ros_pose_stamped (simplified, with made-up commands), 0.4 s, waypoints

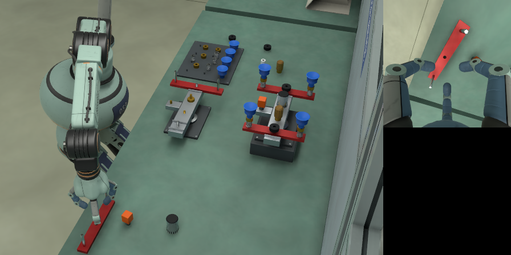R 241 -628 76, 0 0 -100, 100 -1 0, 51, tips 0 -33 135, 29 17 134, -29 17 135. Base. Camera 780 -1466 1230, -22 71 -66, 96 29 -1
pose: {position: {x: 0.2409, y: -0.6276, z: 0.0755}, orientation: {x: -0.711, y: -0.703, z: 0.000, w: 0.001}}
gripper: {position: 0.0511}
thumb: {thumb_x: 0.0000, thumb_y: -0.0335, thumb_z: 0.1348}
index: {index_x: 0.0287, index_y: 0.0168, index_z: 0.1343}
middle: {middle_x: -0.0294, middle_y: 0.0170, middle_z: 0.1347}
base: {forward: 0.0000, left: 0.0000, turn_left: 0.000}

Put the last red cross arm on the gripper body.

pose: {position: {x: 0.2401, y: -0.6265, z: 0.0009}, orientation: {x: -0.711, y: -0.703, z: 0.000, w: 0.000}}
gripper: {position: 0.0516}
index: {index_x: 0.0289, index_y: 0.0169, index_z: 0.1344}
middle: {middle_x: -0.0296, middle_y: 0.0171, middle_z: 0.1348}
base: {forward: -0.0001, left: 0.0001, turn_left: 0.000}
